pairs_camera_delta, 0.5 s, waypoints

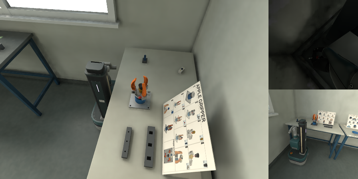R 489 46 1994, 27 -3 96, 24 97 -3, 0, tips 33 78 95, 29 112 120, 5 40 64, -10 38 59, -22 38 54. Base. Camera 1653, -1 -61 -79

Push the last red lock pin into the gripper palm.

position x=+0 y=-8 z=+3 rotation rx=+2.8 ry=-3.1 rz=-1.1 thumb thumb_x=+0 thumb_y=+0 thumb_z=+0 index index_x=+0 index_y=-2 index_z=+1 middle middle_x=+0 middle_y=+0 middle_z=+0 ring ring_x=+0 ring_y=+0 ring_z=+0 little little_x=+0 little_y=+0 little_z=+0 | base forward=+0 left=+0 turn_left=+0.0
